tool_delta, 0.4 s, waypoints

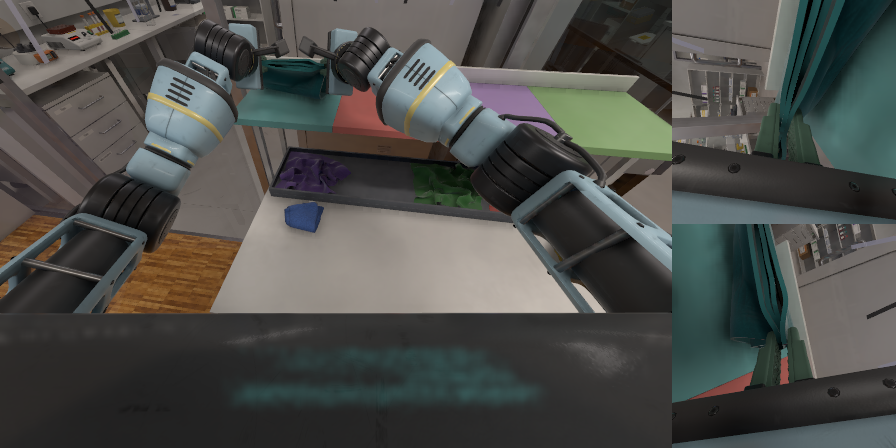R -26 220 661, -36 33 87, 6 -92 38, 9. L -185 220 685, 5 38 92, -6 92 -38, 10. Base. Head 0 52. Camera 1437, 0 78 62, 100 0 0

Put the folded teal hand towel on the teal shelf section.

R504474493502500502496 L499525491497500500495 B500500500 E500500
